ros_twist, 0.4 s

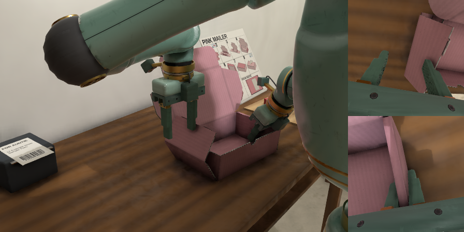R 388 -23 19, 51 10 -86, 19 -98 0, 9. L 331 250 125, -1 -2 -100, 18 -98 2, 58. Base. Camera -317 619 463, 81 -44 -38, -48 -88 0

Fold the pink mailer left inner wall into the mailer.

right_twist: {linear: {x: 0.000, y: 0.000, z: 0.000}, angular: {x: 0.00, y: 0.00, z: 0.00}}
right_gripper: {position: 0.000}
left_twist: {linear: {x: 0.006, y: -0.026, z: -0.008}, angular: {x: -0.09, y: -0.03, z: 0.00}}
left_gripper: {position: 0.060}
cmd_vel: {linear: {x: 0.000, y: 0.000}, angular: {z: 0.000}}
